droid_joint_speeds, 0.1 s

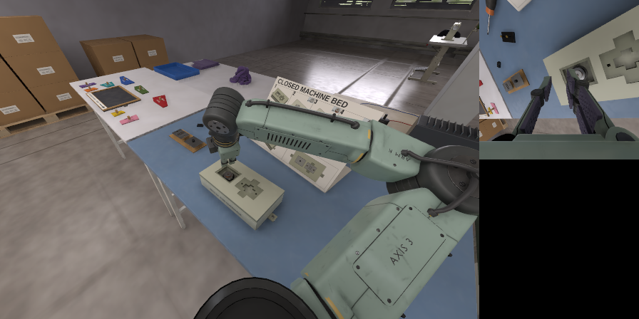R joints 51 106 -68 131 90 -83 -37, 642 149 131, 45 16 -88, -73 -49 -47, 27. Torso joints 617. Base. Head 12 42. Camera 238 17 503, 72 16 -67, 21 -98 0

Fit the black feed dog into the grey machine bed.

[0.13, -0.09, -0.02, 0.31, -0.51, 0.17, 0.67, 0.78, 0.000, 0.000, 0.000, 0.00, 0.00, 0.00]
